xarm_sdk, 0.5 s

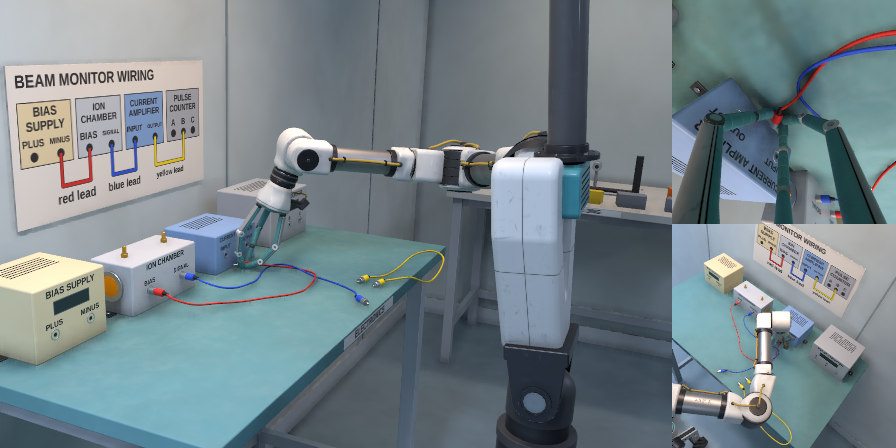R 705 -296 12, 33 17 -93, -51 86 -3, 10, tips 0 -24 200, 2 2 199, -7 3 202. Base. Camera -110 1046 525, 39 -88 -26, -91 -42 4
arm.set_servo_cartesian([705.2, -295.5, 11.7, -178.4, 21.6, -148.8])
arm.set_gripper_position(49)
arm.move_thumb(0.0, -24.2, 199.8)
arm.move_index(1.7, 1.5, 199.3)
arm.move_middle(-7.3, 2.8, 201.6)
base.move(0.0, 0.0, 0.0)

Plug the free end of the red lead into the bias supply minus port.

arm.set_servo_cartesian([704.6, -295.2, 6.4, -178.7, 21.3, -148.8])
arm.set_gripper_position(203)
arm.move_thumb(0.0, 7.5, 187.9)
arm.move_index(-33.7, -19.3, 176.7)
arm.move_middle(34.8, -19.8, 175.8)
base.move(0.1, 0.2, 0.0)
